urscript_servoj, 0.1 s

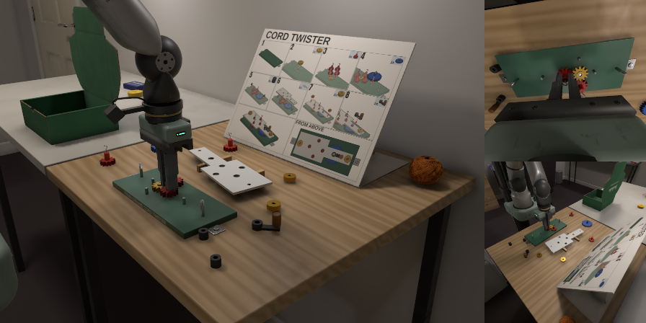R joints 4 17 -6 128 3 35 -11, 417 -65 39, 0 0 -100, 3 100 0, 11. Torso joints 482. Camera 49 -727 383, 59 72 -38, 77 -64 -2
servoj([0.0714, 0.2920, -0.1100, 2.2413, 0.0557, 0.6113, -0.1941])
rq_move(230)
set_torso([0.482])

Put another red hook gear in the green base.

rq_move(195)
